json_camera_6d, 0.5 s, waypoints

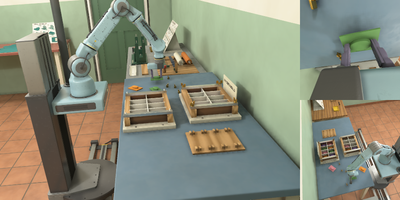R 66 -156 1787, 7 92 39, -100 7 3, 45. Base. Camera 603, -7 -92 -39
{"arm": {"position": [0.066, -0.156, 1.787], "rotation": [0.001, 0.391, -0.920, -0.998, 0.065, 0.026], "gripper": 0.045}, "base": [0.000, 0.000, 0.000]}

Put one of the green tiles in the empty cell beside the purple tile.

{"arm": {"position": [0.048, -0.179, 1.712], "rotation": [0.012, 0.390, -0.921, -0.997, 0.070, 0.017], "gripper": 0.036}, "base": [0.000, 0.000, 0.000]}
